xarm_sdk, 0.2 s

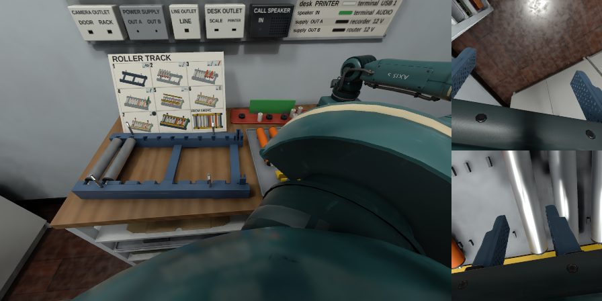R 120 -652 79, 0 0 -100, -71 -71 0, 43. L 433 341 257, 0 0 -100, 0 100 0, 110. Base. Head -50 45. Camera 82 -62 454, 46 -53 -71, -76 -65 0
right.set_servo_cartesian([119.9, -651.9, 78.7, -179.8, 0.0, -45.0])
right.set_gripper_position(334)
left.set_servo_cartesian([433.1, 340.6, 256.6, -179.9, 0.1, 179.9])
left.set_gripper_position(850)
base.move(0.0, 0.0, 0.0)
head.move(-49.5, 45.4)

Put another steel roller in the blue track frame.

right.set_servo_cartesian([120.5, -652.7, 49.6, -179.8, -0.1, -45.1])
left.set_servo_cartesian([432.9, 340.3, 256.7, -179.9, 0.1, 179.9])
base.move(-0.1, 0.0, 0.0)
head.move(-49.4, 45.3)
